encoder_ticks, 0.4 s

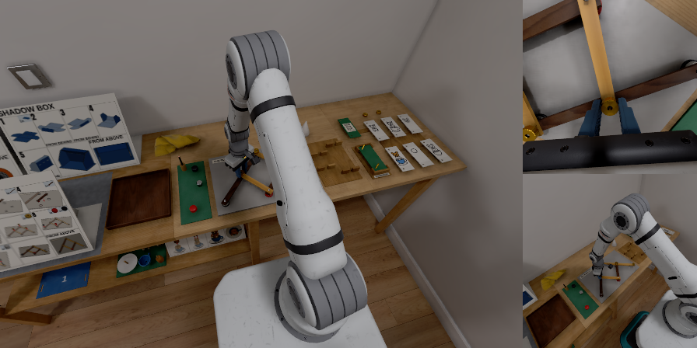R joints -8 48 106 0 27 153, 571 72 54, -1 0 -100, -57 82 1, 24. Torso joints 580. Base. Head -14 53. Camera -4 132 803, 58 -14 -80, -24 -97 0
1958,2589,3257,2052,2352,3786,24,580,0,0,2048,1889,2651

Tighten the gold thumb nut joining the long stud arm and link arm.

1958,2589,3256,2052,2353,3786,40,580,0,0,2048,1890,2651
